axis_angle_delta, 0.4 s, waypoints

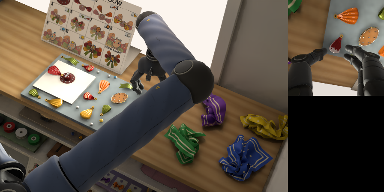R 804 67 65, 0 0 -100, -55 83 0, 52, tips 0 -38 177, 15 37 178, -15 36 178. Camera -128 -841 1416, 48 48 -73, 76 -64 8

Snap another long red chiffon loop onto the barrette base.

position: 0.4 0.1 -1.9; rotation: -0.06 -0.02 1.00 4.7; gripper: 5.2; thumb: 0.0 0.0 0.0; index: 0.0 0.0 0.0; middle: 0.0 0.0 0.0
